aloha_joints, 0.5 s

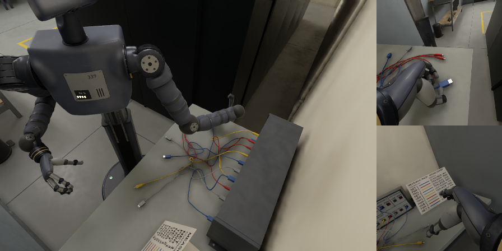R joints -43 8 9 138 74 -43 -2, 315 -115 242, 22 86 -46, 97 -14 20, 96, tips 15 -12 123, 21 106 124, 4 106 125, -13 107 122, -28 104 102. L joints 20 21 113 68 118 106 -21, -25 561 18, -39 5 -92, 13 99 0, 15, tips 17 -26 107, 17 -69 108, 6 -43 74, -10 -40 66, -21 -39 59. Torso joints 882. Base. Camera 749 209 979, -62 16 -77, 22 98 3
[0.357, 0.374, 1.964, 1.188, 2.057, 1.858, -0.364, 0.16, 0.017, -0.026, 0.107, 0.017, -0.069, 0.108, 0.006, -0.043, 0.074, -0.010, -0.040, 0.066, -0.021, -0.039, 0.059, -0.748, 0.134, 0.149, 2.401, 1.288, -0.751, -0.038, 1.00, 0.015, -0.012, 0.123, 0.021, 0.106, 0.124, 0.004, 0.106, 0.125, -0.013, 0.107, 0.122, -0.028, 0.104, 0.102, 0.882, 0.000, 0.000, 0.000]

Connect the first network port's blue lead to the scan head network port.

[0.349, 0.419, 2.051, 1.108, 2.041, 1.800, -0.353, 0.16, 0.017, -0.026, 0.107, 0.017, -0.068, 0.108, 0.006, -0.043, 0.074, -0.010, -0.040, 0.065, -0.021, -0.039, 0.060, -0.749, 0.134, 0.149, 2.404, 1.286, -0.752, -0.035, 1.00, 0.015, -0.012, 0.123, 0.021, 0.106, 0.124, 0.004, 0.106, 0.125, -0.013, 0.107, 0.122, -0.028, 0.104, 0.102, 0.881, 0.000, 0.000, 0.000]
